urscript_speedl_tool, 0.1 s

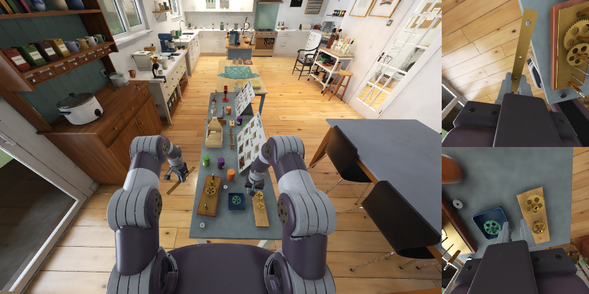R 175 769 422, -1 100 0, 99 1 -16, 23. L -231 745 492, 0 100 0, 83 0 -55, 18. Base. Camera 868, 0 70 72, 100 0 0

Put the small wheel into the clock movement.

speedl(in_tool([0.048, 0.106, 0.006, 0.00, 0.00, 0.00]), a=5) # right
rq_move(192) # right
speedl(in_tool([0.000, 0.000, 0.000, 0.00, 0.00, 0.00]), a=5) # left
rq_move(236) # left
set_base([0.000, 0.000, 0.00])
